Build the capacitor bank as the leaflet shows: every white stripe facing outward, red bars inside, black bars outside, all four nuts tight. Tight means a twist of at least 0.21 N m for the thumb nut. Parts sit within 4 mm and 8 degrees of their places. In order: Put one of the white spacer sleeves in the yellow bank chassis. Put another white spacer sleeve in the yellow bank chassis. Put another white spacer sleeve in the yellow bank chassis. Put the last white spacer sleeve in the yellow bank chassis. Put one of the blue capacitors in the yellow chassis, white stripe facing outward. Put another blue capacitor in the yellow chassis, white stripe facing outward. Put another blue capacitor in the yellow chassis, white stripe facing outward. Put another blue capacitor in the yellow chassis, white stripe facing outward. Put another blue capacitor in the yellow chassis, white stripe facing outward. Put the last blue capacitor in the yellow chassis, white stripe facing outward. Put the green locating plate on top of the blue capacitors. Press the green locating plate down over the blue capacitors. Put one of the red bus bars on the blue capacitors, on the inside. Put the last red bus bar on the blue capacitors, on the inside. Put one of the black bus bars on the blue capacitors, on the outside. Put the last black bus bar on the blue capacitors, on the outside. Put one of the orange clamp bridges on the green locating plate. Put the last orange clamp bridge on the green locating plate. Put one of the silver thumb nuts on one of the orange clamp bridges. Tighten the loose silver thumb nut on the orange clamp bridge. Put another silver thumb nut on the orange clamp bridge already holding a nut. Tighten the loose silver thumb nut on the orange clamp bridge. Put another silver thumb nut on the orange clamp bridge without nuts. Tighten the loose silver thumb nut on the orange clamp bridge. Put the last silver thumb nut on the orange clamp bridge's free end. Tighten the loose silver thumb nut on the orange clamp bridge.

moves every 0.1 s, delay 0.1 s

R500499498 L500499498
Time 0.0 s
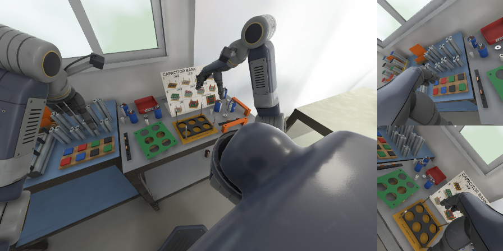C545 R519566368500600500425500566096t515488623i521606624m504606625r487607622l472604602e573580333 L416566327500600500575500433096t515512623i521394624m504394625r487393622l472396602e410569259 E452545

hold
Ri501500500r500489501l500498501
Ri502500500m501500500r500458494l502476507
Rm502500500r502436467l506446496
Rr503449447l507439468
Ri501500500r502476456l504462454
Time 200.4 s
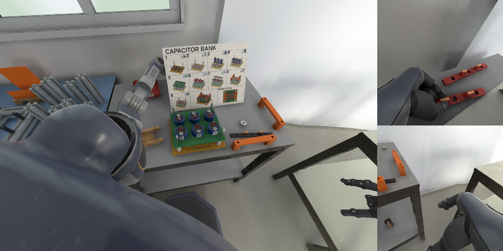C555 R624612265460587529562502578094t515491624i524598627m506602625r490540566l479539559e585620192 L498624432573566483492483402000t515463624i519447626m506456568r490460560l479460555e443589338 E535554

Lt504482493m500500497r500499497l500499498
L495496498
L488492498m500500497l500499498
L483489498
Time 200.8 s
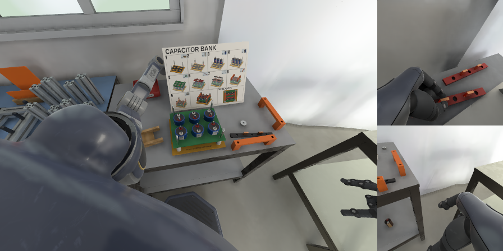C555 R624612265460587529562502578094t515491624i524598627m506602625r490540566l479539559e585620192 L496623431573566483492482402000t515463624i519447626m506456565r490459557l478459552e441589338 E535554

L481487498m500499498r500499499l500499499
L480486499
L480486499e490490501
L480486499t504482493r499499499l500499499
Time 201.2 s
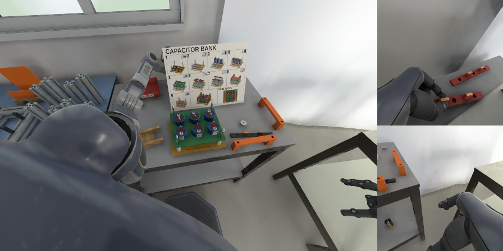C555 R624612265460587529562502578094t515491624i524598627m506602625r490540566l479539559e585620192 L488618431573566483492483402000t515463624i519447626m506455563r490458557l478459552e437587337 E535554

L480485498
L480486498
L480486498
L480487498
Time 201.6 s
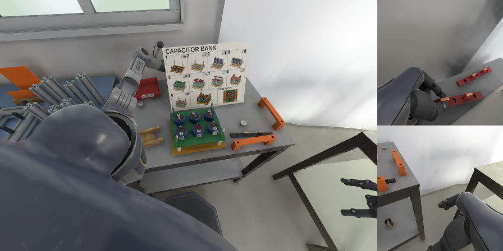C555 R624612265460587529562502578094t515491624i524598627m506602625r490540566l479539559e586620192 L478611431573566483492483402000t516463624i519447626m506455563r490458556l478458551e433584337 E535554

L481488498
L486490498
hold
L499498499t505482493r500499500
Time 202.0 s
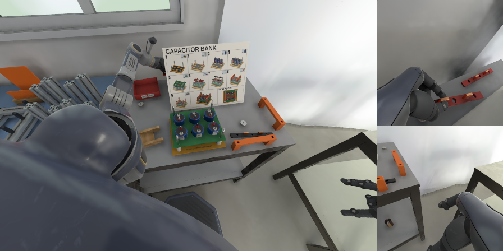C555 R624612265460587529562502578094t515491624i524598627m506602625r490540566l479539559e586620192 L473609431573566483492483402000t516462624i519447626m506455563r490458556l478458551e431582337 E535554

hold
hold
R500497499 L500496498
R500491499e501492500 L500491498e500491500
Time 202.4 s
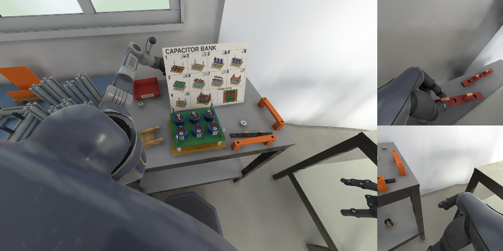C555 R624612265460587529562502578094t515491624i524598627m506602625r490540566l479539559e586620192 L473608431573566482492482402000t516462624i519447626m506455563r490457556l478458551e431581337 E535554

R500484499e500484500 L499483498e501482501
R500478498e501478500 L499476499e501477501
R500474498e504477500 L500472498e501476501
R500474499e504477500 L500473498e501477501
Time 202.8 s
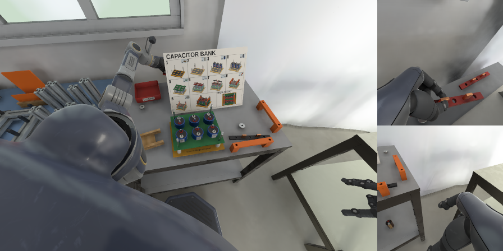C555 R624611265460587529562502578094t515491624i524598627m506602625r490540566l479539559e587620192 L473607431573566482492482402000t516462624i519447626m506455563r490457556l478458551e431581337 E535554

R500479499e501479500 L500477499e501478501
R500481499e500480500 L500480499e502479501
R500480499e500480500 L501479498e502479501
R500479499e501479501 L500477498e501479501
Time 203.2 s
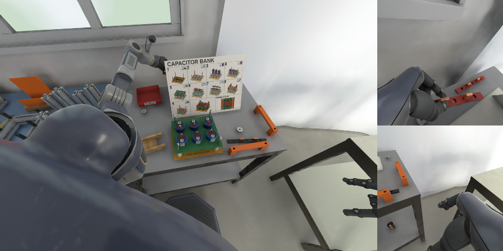C555 R624611265460587529562502578094t515491624i524598627m506602625r490540566l479539559e587619192 L473607431573566482492482402000t516462624i519447626m506455563r490457556l478458551e431581337 E535554

R500479498e500480501 L500478498e501479501
R500480498e499480500 L500479498e501479501
R499485499e496481500 L500483498e502480501
R500492499e496488501 L499490499t506482493i502519491e502487501
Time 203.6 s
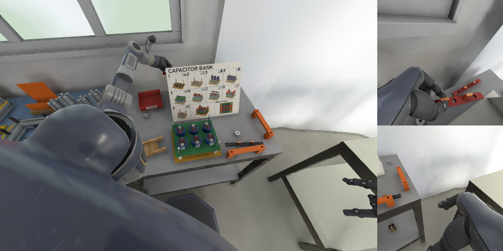C555 R624612266460587529562502578094t515491624i524598627m506602625r490540566l479539559e586620192 L473608431573566482492482402000t516462624i519447626m506455563r490457556l478458551e431581337 E535554

L500496499
hold
Lt503482493i503518492
hold
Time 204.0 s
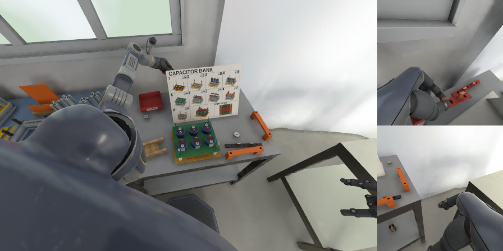C555 R624612265460587529562502578094t515491624i524598627m506602625r490540566l479539559e586620192 L473609431573566482492482402000t521463624i517448625m506455563r490457556l478458551e431581336 E535554

hold
L492499495t498481493i500519491
L481501492500498499500
L470504488501497499500
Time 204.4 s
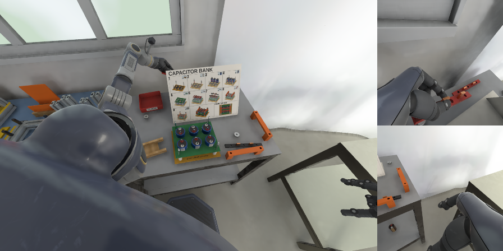C555 R624612265460587529562502578094t515491624i524598627m506602625r490540566l479539559e585620192 L469609430573566483493483402000t521464624i519448625m506455563r490457556l478458551e428583335 E535554

L462505484501497500500
L458505482501496500500
L457505483501496499500
L457505483501496499500
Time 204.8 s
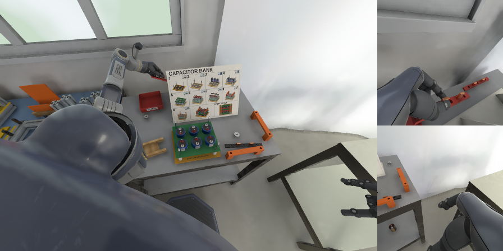C555 R624612266460587529562502578094t515491624i524598627m506602625r490540566l479539559e586620192 L450613423575566490500484401000t521464624i519448625m506455563r490457556l478458551e420588326 E535554

R500500499 L458505482501497500500e482504482
L460506479501497500500
L463506475501496500500t498480492i501518491
L468508469501495500500
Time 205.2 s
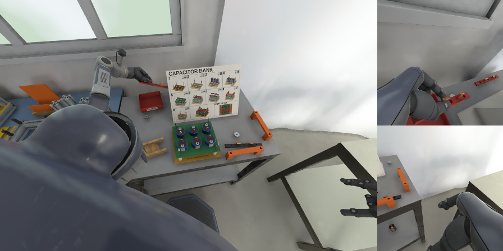C555 R624612266460587529562502578094t515491624i524598627m506602625r490540566l479539559e586620192 L435616415575566494505486401000t520464624i519448625m506455563r490457556l478458551e413593316 E535554

L473509463501495500500
L480511458501496500500e490524459
L488512456501496500500
L496512455500496500500e508532459
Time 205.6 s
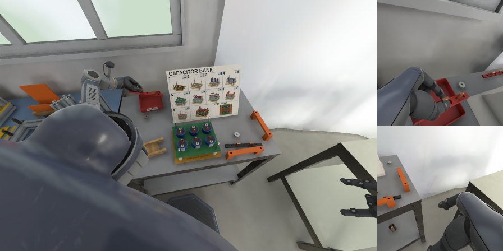C555 R624612266460587529562502578094t515491624i524598627m506602625r490540566l479539559e586620192 L426621398575567501512488402000t520464624i518448625m506455563r490457556l478458551e409604298 E535554

L503511455500496499500t498480492i502517492e523538465
L506511456501497499500e535539471
L505512456501497500500e542537476
L505513455500497500500e546533480
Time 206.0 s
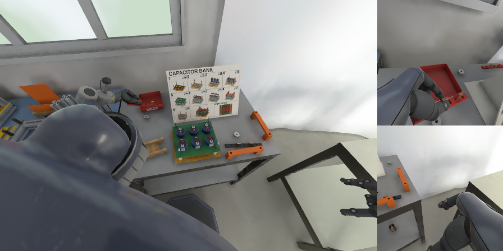C555 R624612266460587529562502578094t515491624i524598627m506602625r490540566l479539559e586620193 L428627377574567508520489403000t519463624i516448625m506455563r490457556l478458551e423620285 E535554

L506513455500497500500t498481492e548528483
L505519462500497500500e547521488
L503528471500498500500e542515492
L502533481e532509496
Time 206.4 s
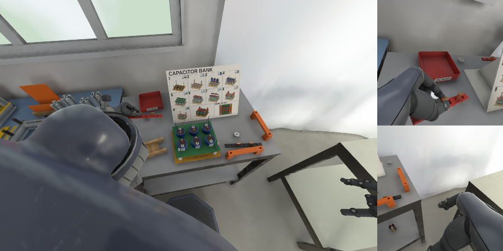C555 R624612266460587529562502578094t515491624i524598627m506602625r490540566l479539559e586620193 L429635364573567512524490404000t519463624i517448625m506455563r490457556l478458551e443630279 E535554

L501531491e521505498
L500522497t497481492e511502500
hold
L500501499
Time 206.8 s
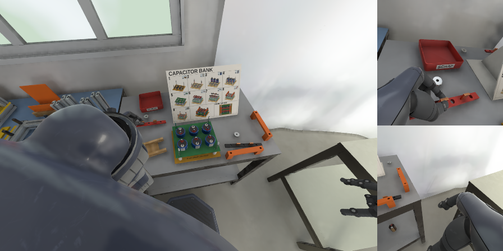C555 R624612266460587529562502578094t515491624i524598627m506602625r490540566l479539559e586620193 L430645361574567511524490403000t516463624i516448625m506455563r490457556l478458551e449632279 E535554

hold
hold
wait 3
L499500499
hold
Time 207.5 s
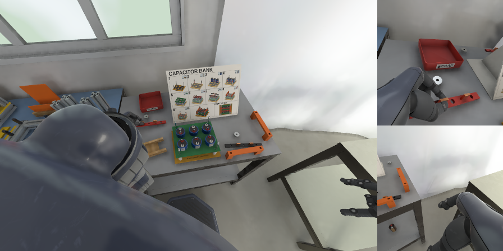C555 R624612266460587529562502578094t515491624i524598627m506602625r490540566l479539559e586620193 L430645361574567511524490403000t515463624i517448625m506455563r490457556l478458551e449632279 E535554

hold
hold
L500500500
L501502500
L501504500
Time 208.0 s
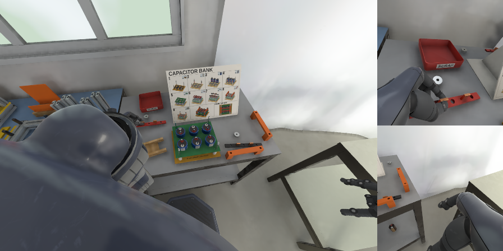C555 R624612266460587529562502578094t515491624i524598627m506602625r490540566l479539559e586620193 L430645362574567511524490403000t515463624i517448625m506455563r490457556l478458551e450632279 E535554

L501505499
L500505499
L500505499e505501502
L500505500e506501503
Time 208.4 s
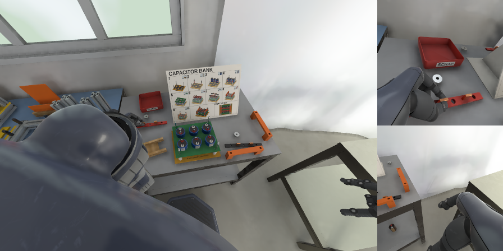C555 R624612266460587529562502578094t515491624i524598627m506602625r490540566l479539559e586620193 L430648362574567511524490403000t515463624i517448625m506455563r490457556l478458551e451632279 E535554

L500505500
L499505499
L499504499t502482493
L499503499
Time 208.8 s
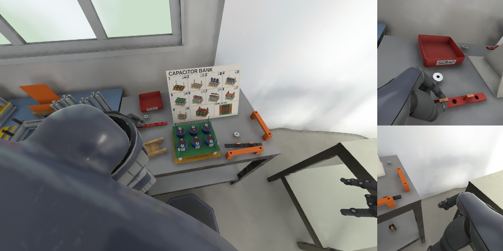C555 R624612266460587529562502578094t515491624i524598627m506602625r490540566l479539559e586620193 L430650362574567511524489403000t514463623i517448625m506455563r490457556l478458551e452632279 E535554

L500502499
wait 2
Lt502485495i502514494
Lt501494498i501506498
Lt500501500i500499500
L499500499t500502500i500498500
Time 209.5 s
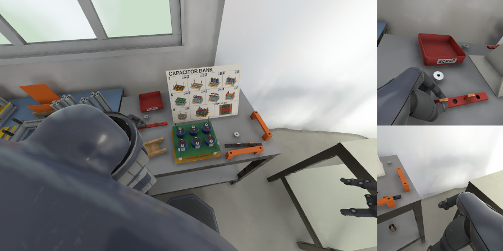C555 R624612266460587529562502578094t515491624i524598627m506602625r490540566l479539559e586620193 L430651362574567511524490403000t514464624i516447625m506455563r490457556l478458551e452632279 E535554

Lt500503500i500497500
Lt500504500i499496500
Lt500510500i498486500m500500502r500501502l500500502
Lt501508500i499488500m500501507r500502506l501502505
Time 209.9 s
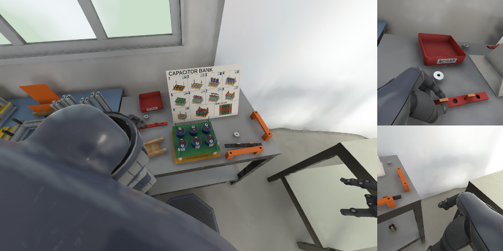C555 R624612266460587529562502578094t515491624i524598627m506602625r490540566l479539559e586620193 L430651362574567511524489403003t514467624i516443625m506455563r490457556l478458551e452632279 E535554

Lm500501505r500501504l501503506
Li500497500m500502505r500503504l500502503
Lm500502504r500502504l500500502
Ll500500502
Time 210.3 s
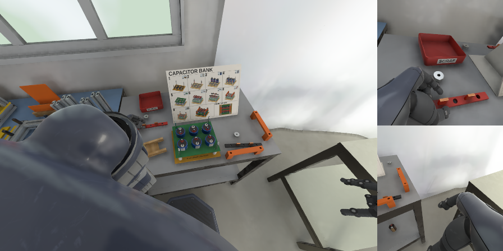C555 R624612266460587529562502578094t515491624i524598627m506602625r490540566l479539559e586620193 L430651362574567511524490403014t515474624i515432625m507457569r490460561l478460556e452632279 E535554

L500498499m500500502
L500490500t500500501m500499502r500499502
L501481500l501500501
L501481500500505502500
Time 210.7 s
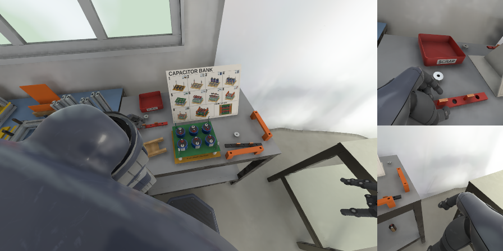C555 R624612266460587529562502578094t515491624i524598627m506602625r490540566l479539559e586620193 L431648362574567511524490403015t515475624i515432625m507458572r490460565l478460558e451632280 E535554

L503485501500512504500m500499501l501500501
L503491502500516505500m500499501
L503495502501517506500l500501501
L504497502501517506500
